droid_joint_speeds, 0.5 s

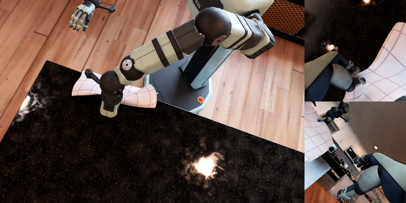R joints 92 56 35 96 -56 -4 -96, 569 -198 926, 64 52 -57, 40 41 82, 74, tips 13 -4 104, 18 83 105, 3 83 105, -10 83 102. L joints 130 -4 2 71 7 -53 46, 591 168 979, -34 -37 -87, -59 -63 50, 0, tips 11 -21 104, 17 -34 102, 4 -34 103, -10 -38 102. Torso joints 712. Camera 664 410 1765, -25 -22 -94, -89 44 13

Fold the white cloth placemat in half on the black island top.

[0.00, 0.00, 0.00, 0.00, 0.00, 0.00, 0.00, 0.08, 0.000, 0.000, 0.000, 0.000, 0.000, 0.000, 0.000, 0.000, 0.000, 0.000, 0.000, 0.000, -0.38, 0.20, -0.13, -0.52, 0.03, -0.14, 0.01, 1.00, 0.000, 0.000, 0.000, -0.001, 0.002, -0.001, 0.000, 0.000, 0.000, 0.000, 0.000, 0.000, 0.000]
